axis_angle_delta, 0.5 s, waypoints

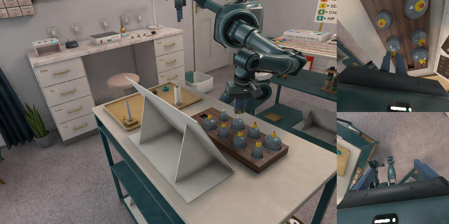R 389 -235 337, 0 0 -100, 0 -100 0, 110. L 76 627 115, 3 -17 -99, 98 18 0, 14. Base. Camera 185 1397 558, 18 -85 -50, -98 -16 -9

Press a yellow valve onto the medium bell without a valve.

right position: 0.0 0.0 0.0
left position: 0.1 0.1 -1.9; rotation: 0.39 -0.82 -0.41 0.1; gripper: 0.6
base: 0.0 0.0 0.0
